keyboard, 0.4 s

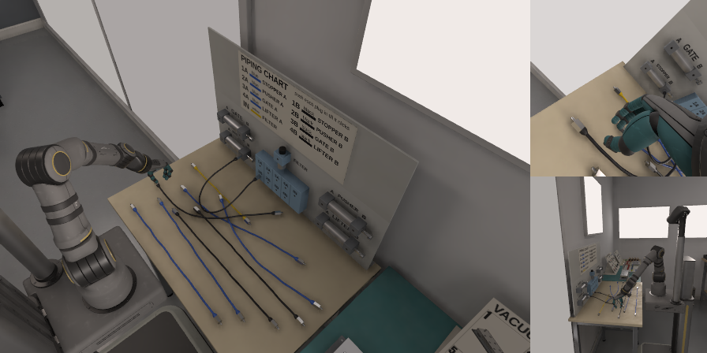R -372 992 851, -5 100 -3, 76 5 65, 22, tips 13 22 104, 18 57 105, 4 57 105. Base. Camera 1058, 0 75 66, 100 -1 0

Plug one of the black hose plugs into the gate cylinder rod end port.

> a1 f3 w1 e1 x2 thumb 0 2 0 index 0 -2 0
